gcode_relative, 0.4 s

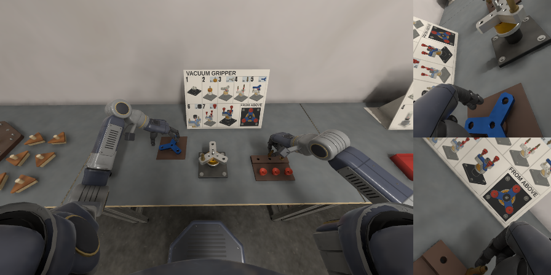R 429 -286 74, 0 0 -100, 96 27 0, 0, tips 15 35 124, 16 57 125, 7 44 63, -10 42 56, -22 41 51. L 495 195 61, 0 0 -100, -26 97 0, 96, tips 15 10 124, 23 -103 125, 6 -103 126, -10 -40 66, -22 -39 60. Base. Head 0 52. Camera 108 -1 590, 61 0 -79, 0 -100 0

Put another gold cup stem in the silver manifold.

T1 G91 G1 X5.7 Y73.0 Z37.7 A0.0 B0.5 C0.0 S0.0
